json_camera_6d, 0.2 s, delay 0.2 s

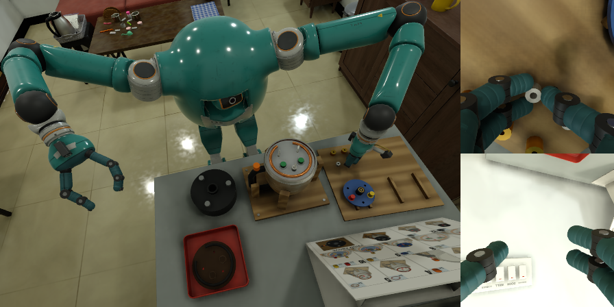R -283 90 529, 58 81 5, 78 -57 26, 50, tips 0 -34 146, 12 33 147, -12 33 147. L 420 27 830, 11 52 85, -68 66 -32, 5, tips 0 11 146, 12 -11 147, -12 -11 147. Base. Camera 784, -11 -53 -84
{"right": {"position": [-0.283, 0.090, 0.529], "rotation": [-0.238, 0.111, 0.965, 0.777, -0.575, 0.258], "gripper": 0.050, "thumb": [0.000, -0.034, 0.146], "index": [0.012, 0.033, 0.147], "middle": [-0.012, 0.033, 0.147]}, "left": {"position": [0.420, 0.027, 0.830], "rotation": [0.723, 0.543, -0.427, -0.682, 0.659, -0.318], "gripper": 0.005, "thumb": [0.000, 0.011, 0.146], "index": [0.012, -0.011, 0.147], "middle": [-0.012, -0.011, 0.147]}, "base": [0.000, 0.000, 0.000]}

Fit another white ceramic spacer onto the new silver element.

{"right": {"position": [-0.283, 0.091, 0.529], "rotation": [-0.238, 0.111, 0.965, 0.777, -0.575, 0.258], "gripper": 0.050, "thumb": [0.000, -0.034, 0.146], "index": [0.012, 0.033, 0.147], "middle": [-0.012, 0.033, 0.147]}, "left": {"position": [0.419, 0.024, 0.825], "rotation": [0.723, 0.543, -0.427, -0.682, 0.659, -0.317], "gripper": 0.001, "thumb": [0.000, 0.006, 0.144], "index": [0.012, -0.009, 0.146], "middle": [-0.012, -0.007, 0.146]}, "base": [0.000, 0.000, 0.000]}
